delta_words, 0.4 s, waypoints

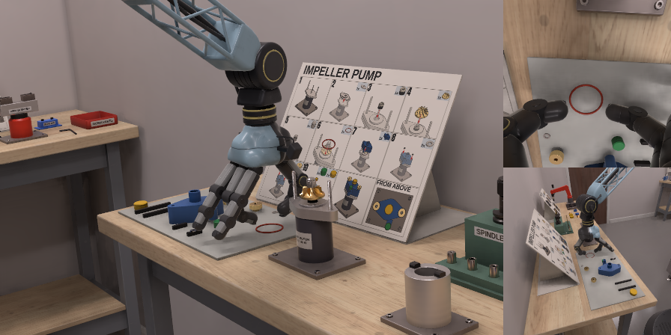R -7 457 1448, 0 100 0, -83 0 -55, 47, tips 0 -36 158, 30 121 160, 0 34 160, -30 124 157. Base. Camera 1334, -2 24 97, 100 8 0

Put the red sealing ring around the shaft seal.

R right 1 down 17 away 1 open 1t500500501i500501499m500500500r500500500 B500500500
